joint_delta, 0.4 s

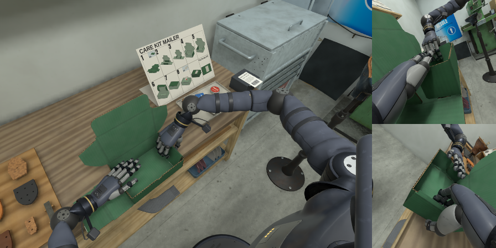R joints 74 40 -87 86 110 -55 -54, 539 -97 862, 0 5 -100, 3 100 5, 34, tips 15 22 124, 21 71 125, 4 72 125, -13 71 121, -27 73 109. L joints 42 39 -52 73 130 -61 -77, 536 112 839, -8 -61 -79, -23 78 -58, 30, tips 56 -103 74, 27 -143 97, 4 -153 102, -17 -145 98, -40 -122 86. Torso joints 670. Base. Camera 205 178 1578, 44 -46 -78, -69 -72 4

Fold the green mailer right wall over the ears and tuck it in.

R500498500496501498498498t500500500i500497500m501499500r500500500l500501500 L490492506489493502467501t501500500i500500500m500500500r500500500l499499500 B500500500
